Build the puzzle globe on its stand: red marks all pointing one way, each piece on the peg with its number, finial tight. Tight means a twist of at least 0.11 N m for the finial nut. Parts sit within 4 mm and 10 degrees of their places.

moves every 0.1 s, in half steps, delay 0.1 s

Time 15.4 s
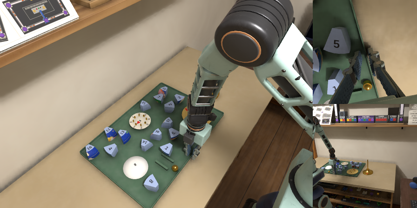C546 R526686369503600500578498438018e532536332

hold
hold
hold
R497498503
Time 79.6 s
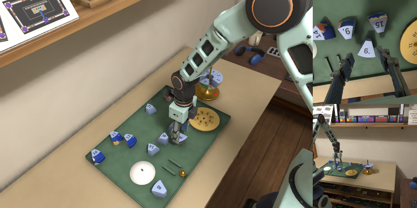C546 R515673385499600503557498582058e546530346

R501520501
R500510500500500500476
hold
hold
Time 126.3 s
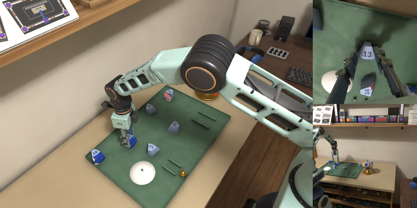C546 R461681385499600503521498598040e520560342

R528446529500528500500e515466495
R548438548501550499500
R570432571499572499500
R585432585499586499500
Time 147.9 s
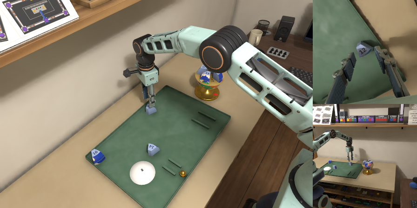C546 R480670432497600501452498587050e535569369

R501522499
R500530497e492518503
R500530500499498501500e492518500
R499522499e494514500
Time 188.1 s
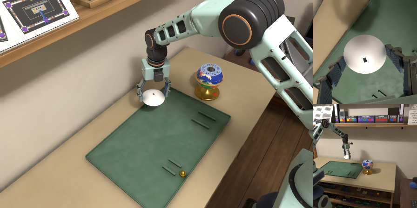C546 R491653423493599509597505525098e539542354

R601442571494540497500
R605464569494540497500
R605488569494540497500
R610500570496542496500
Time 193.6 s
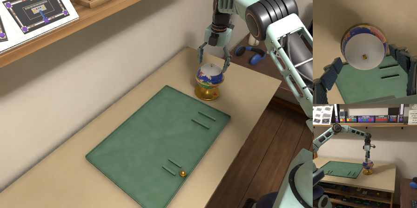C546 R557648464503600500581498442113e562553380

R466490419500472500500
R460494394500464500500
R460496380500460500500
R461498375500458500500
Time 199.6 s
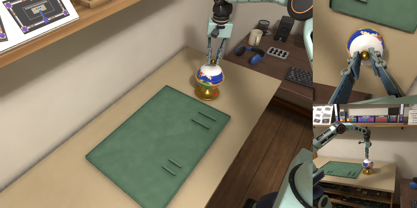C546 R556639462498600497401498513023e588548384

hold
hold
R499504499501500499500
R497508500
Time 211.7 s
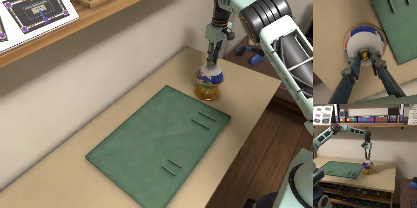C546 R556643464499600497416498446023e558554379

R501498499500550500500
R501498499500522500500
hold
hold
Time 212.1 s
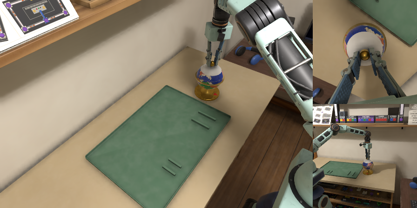C546 R556643464498600498401498483023e556555378

hold
R501498499500500500515
R501498499500500500513
hold
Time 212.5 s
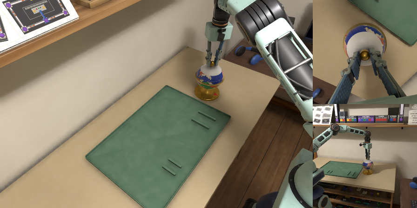C546 R556643464498600498401498483028e556555378

hold
hold
R499500499499482499500
R499500499499456499500
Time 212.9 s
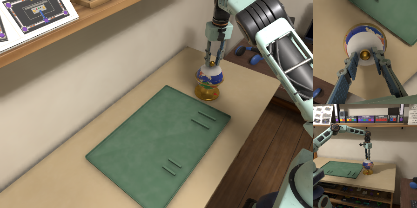C546 R556643464498600498402498482036e556555378

R500500500500430500500
R500500500501408501500
R501500499500396500500
R500500500500394500500
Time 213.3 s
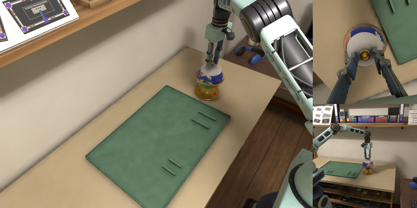C546 R556643463500600497427498431036e558554379

R499500501500392500500
R501500501500392500500
R500498500499392501500
R501500499499390501500
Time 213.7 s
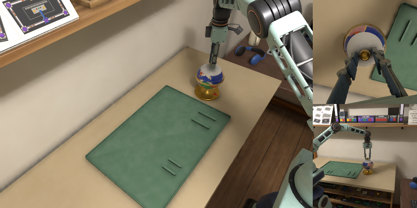C546 R557643464502600498500498400036e562551379

R500500500500392500500
R499500499500392500500
R500500500500394500500
R501500501500394500500
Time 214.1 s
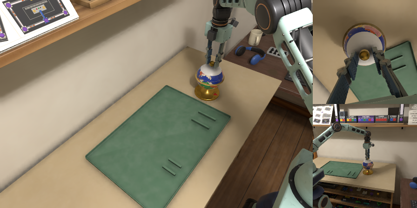C546 R557643464503600500573498432036e567550380

R501500501500392500500
R499500501499392501500
R499500499499392501500
R500502500500392500500
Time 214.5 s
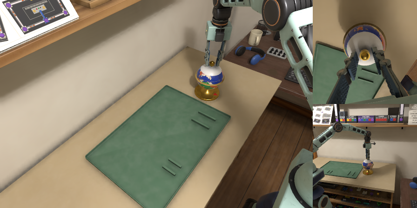C546 R557643465502600502600498505036e572549381

R500500500500392500500
R500500500500394500500
R501500499500392500500
R500498500500392500500
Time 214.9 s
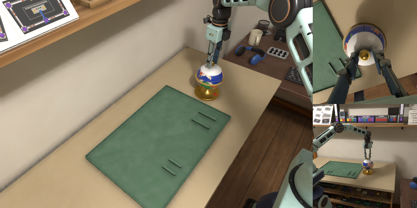C546 R556643465500600503565498576036e576549383

R500498500500392500500
R500500500500394500500
R500502500500392500500
R500502500500392500500
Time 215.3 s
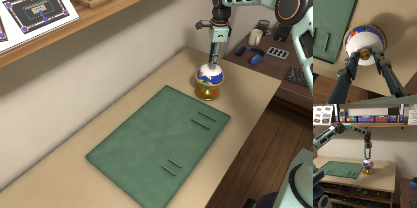C546 R555643465498600502490498599036e581549384

R500500500500392500500
R499500499500392500500
R500500500499404501500
R500502500499422501476
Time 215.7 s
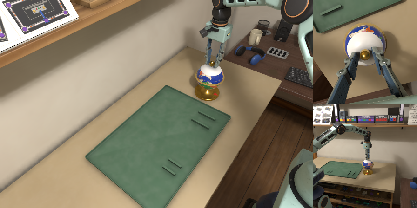C546 R555643464497600500421498562036e585549385

R500500500500448500500
hold
R500500500500496500500
hold
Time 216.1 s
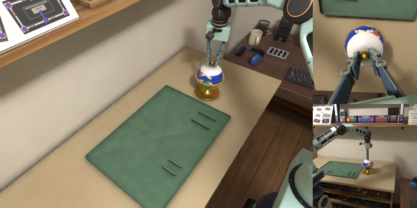C546 R555643464498600499406498535024e587550386

hold
hold
R500500500500518500500
R500500500500544500500
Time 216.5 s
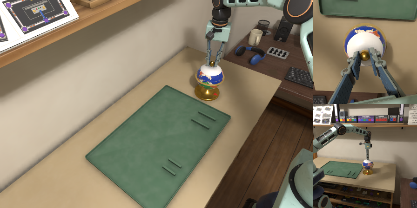C546 R555643464497600499407498536023e587550386

R500500500500570500500
R500500500500592500500
R501500499500606500500
R501500499500610500500
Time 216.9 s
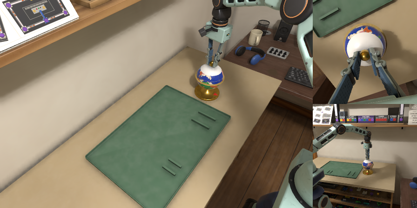C546 R555643464497600500441498581023e585550385

R501500499500610500500
R501500499500608500500
R501498499499608499500
R501498499499608499500
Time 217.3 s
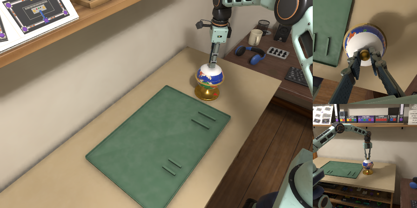C546 R556643465498600502519498598023e580548383

R501498499500608500500
R500500497500608500500
R500500497499608499500
R501500499499610499500
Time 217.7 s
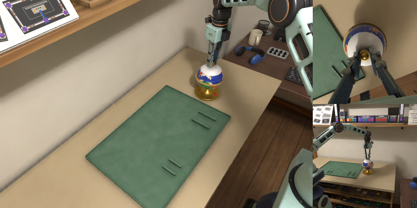C546 R556643465500600503585498553023e575548382

R501498499500608500500
R501498499500608500500
R501498499499608499500
R501500499499608499500
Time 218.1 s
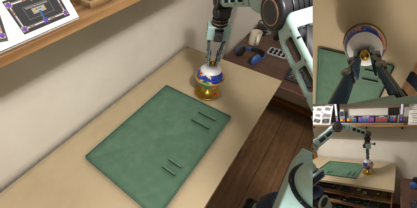C546 R557643465502600502597498475023e571549381

R500500497500610500500
R500500497500608500500
R499500499500608500500
R501498499500610500500
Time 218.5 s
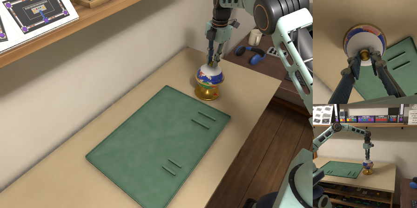C546 R557643464503600499548498412023e566550380

R501498499500608500500
R500498500500608500500
R500498500500608500500
R500498500500608500500
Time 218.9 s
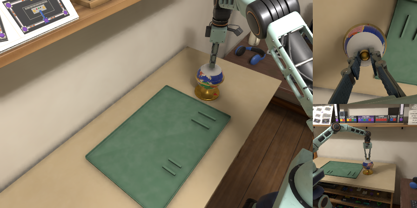C546 R557643463501600497469498405023e562552379

R500498500500610500500
R500498500500608500500
R500498500500596500500
R500498500500580500500
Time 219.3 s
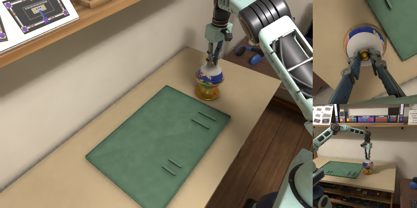C546 R556643463499600497410498456023e558554379

R500498500500552500500
R500498500500522500500
hold
hold
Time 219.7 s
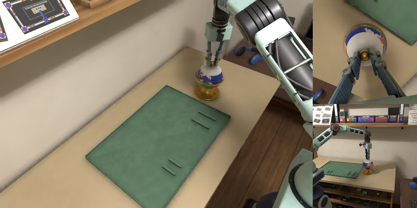C546 R556643463498600498401498487023e556555378

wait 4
R500496500500500500515
R500496500500500500513
hold
hold
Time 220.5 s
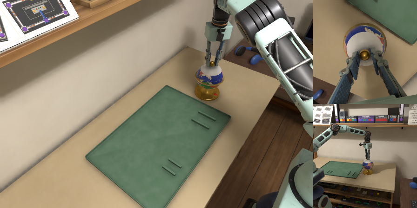C546 R556643464498600498401498486034e556555378

R500502500500494500500
R500502500500470500500
R500502500500442500500
R499502501500416500500
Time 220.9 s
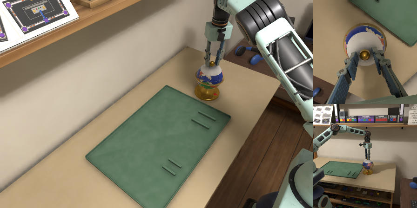C546 R556643463499600498403498477036e556555378

R500500503500402500500
R501500501500394500500e513494504
R501500499500392500500
R499500499500390500500
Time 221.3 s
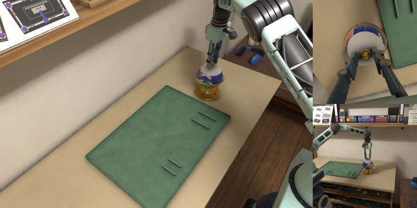C546 R557643464501600497440498420036e559553379

R500500500500392500500
R500500500500392500500
R500498500500394500500
R500498500499394501500
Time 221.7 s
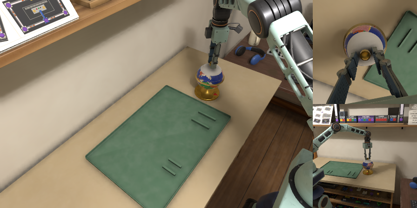C546 R557643464503600499518498402036e563551380

R500500500499392501500
R500500500500392500500
R499500499500392500500
R500500500500392500500
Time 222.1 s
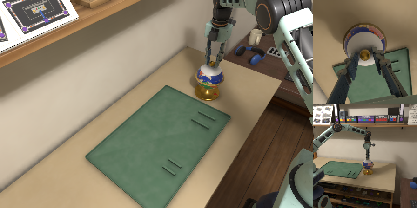C546 R557643465503600500583498444036e568550381

R500500500500392500500
R500500500500392500500
R500500500500392500500
R501500501500394500500
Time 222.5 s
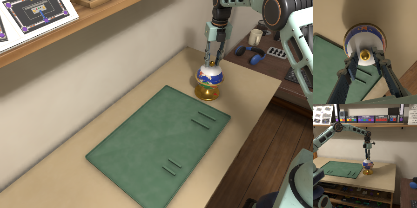C546 R557643465502600502597498523036e572549382

R501500501500392500500
R500500500500392500500
R500500500500392500500
R501500499500392500500
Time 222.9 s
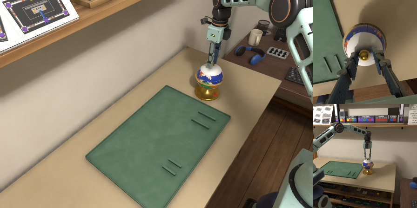C546 R556643466499600503551498586036e577549383

R499500499500392500500
R499500499500392500500
R500500500500392500500
R501500499500392500500
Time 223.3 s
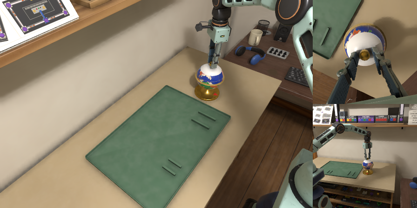C546 R555643465498600502473498596036e582549384

R500500500500396500500
R500500500500412500500
R500500500500434500476
R501500501500464500500
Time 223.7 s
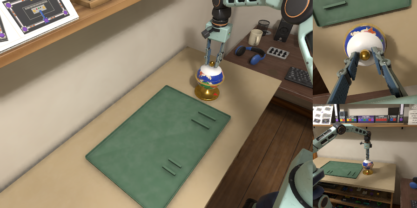C546 R555643464497600500415498552036e586550385

hold
hold
hold
R500500500500500500500
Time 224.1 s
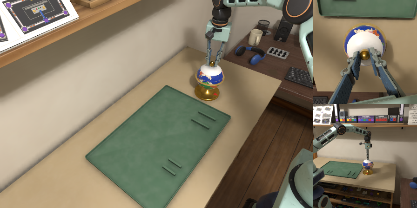C546 R555643464497600499407498538024e587550385

R500500500500506500500
R500500500500530500500
R500500500500558500500
R500500500500582500500
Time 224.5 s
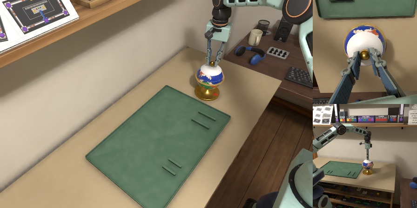C546 R555643464497600499411498546023e586550385

R499500499500598500500
R499500499500606500500
R499500499500608500500
R500500500500608500500
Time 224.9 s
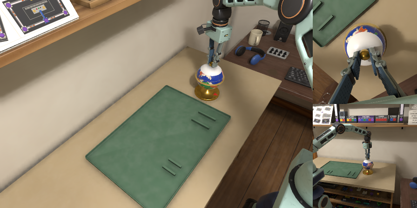C546 R555643465497600501462498592023e582549384

R500500500500608500500
R500500500500608500500
R500500500500608500500
R500500500500606500500
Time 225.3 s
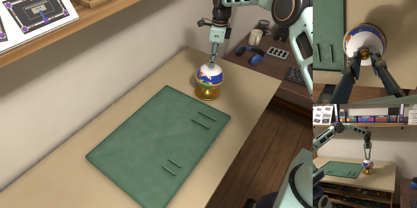C546 R556643465499600503541498591023e578548383

R499500501500606500500
R499500501500608500500
R499500501500608500500
R500500503500606500500
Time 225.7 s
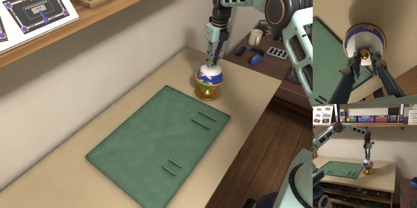C546 R557643465501600503594498533023e573549382

R501500501500608500500
R501500501500608500500
R501500501500608500500
R501500501500610500500
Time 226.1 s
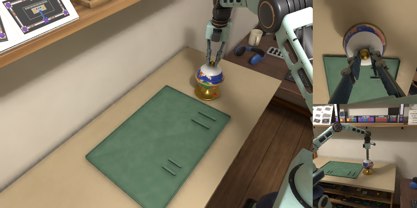C546 R557643465503600500589498455023e568550381

R501500501500608500500
R501500501501608499500
R501500501501608499500
R501500501500608500500
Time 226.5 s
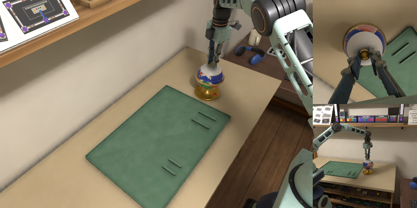C546 R557643464502600498529498404023e564551380

R500500500500608500500
R500500500499608499500
R500500500499608499500
R500500500499608499500
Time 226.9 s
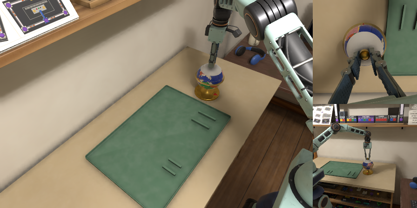C546 R556643464500600497451498413023e560553379

R500500500500604500500
R500500500500588500500
R500500500500566500500
R500500500500536500500
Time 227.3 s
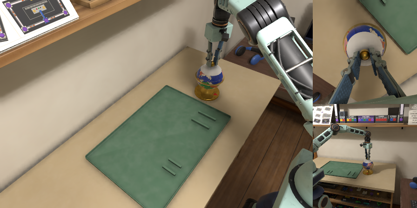C546 R556643464498600498405497470023e556555379

hold
hold
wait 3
R500502500
hold
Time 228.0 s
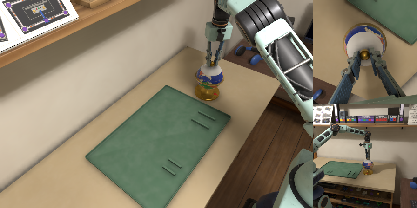C546 R556643464498600498401498486023e556555378

hold
R500502500499500499515
R500502500500500500513
R500502500500500500500
hold
R500500500500494500500
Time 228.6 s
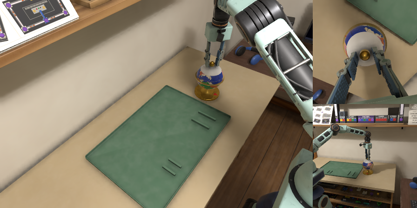C546 R556643464498600498401498486036e556556379

R500500500500472500500
R500500497500446500500
R500500497500422500500
R500500500500406500500
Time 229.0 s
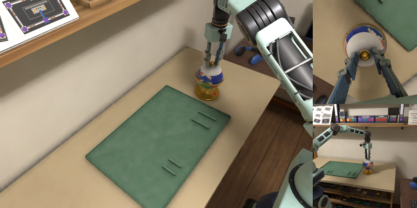C546 R556643463499600497406498465036e556555379

R501498501500400500500
R500498500500398500500
R500500500500398500500
R500500500500398500500
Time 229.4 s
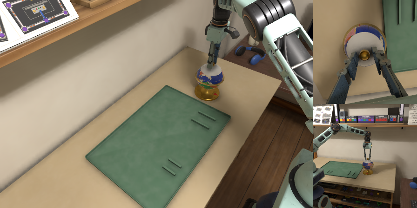C546 R556643463501600497453498412036e560553379

R500498500500398500500
R500498500499398501500
R500502500499398501500
R501502501500398500500
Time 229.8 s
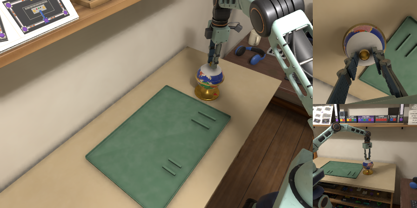C546 R557643464503600498527498404036e564551380

R500500500500398500500
R499498499500398500500
R500500500500398500500
R500500500500402500500
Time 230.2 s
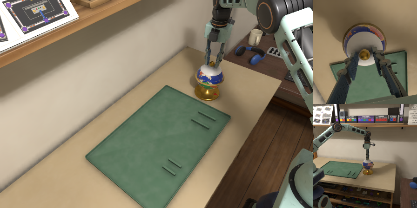C546 R557643465503600501587498450036e569549381

R500500500499418501500
R500500500499438501476
R500500500500466500500
R500500500
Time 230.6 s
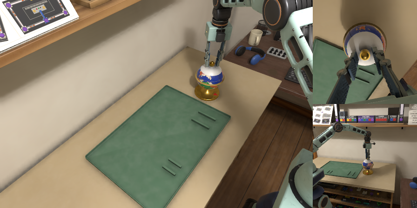C546 R557643465502600502600498509035e572549382

hold
hold
hold
R500500500500506500500
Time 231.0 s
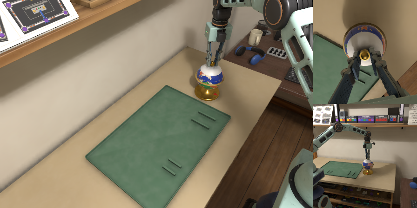C546 R557643465502600502599498514023e572549382

R500500500500530500500
R500500500500560500500
R500502500500584500500
R500502500500602500500
